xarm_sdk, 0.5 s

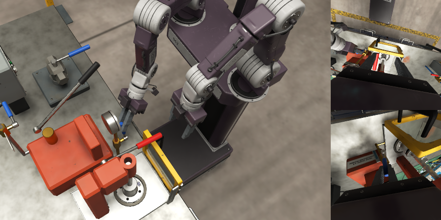R 470 9 1056, 58 28 -76, -12 96 26, 15. L 351 191 1271, 14 0 -99, 0 100 0, 64. Camera 705 507 2280, -30 -34 -89, -83 55 7
right.set_servo_cartesian([469.9, 9.2, 1055.7, 161.0, 36.1, 175.7])
right.set_gripper_position(116)
left.set_servo_cartesian([351.2, 191.0, 1270.9, -179.9, 7.9, 180.0])
left.set_gripper_position(497)

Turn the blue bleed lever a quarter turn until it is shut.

right.set_servo_cartesian([470.5, -6.9, 1049.2, 150.4, 27.1, 151.7])
right.set_gripper_position(0)
left.set_servo_cartesian([351.8, 191.0, 1270.6, -180.0, 7.9, 180.0])
left.set_gripper_position(501)
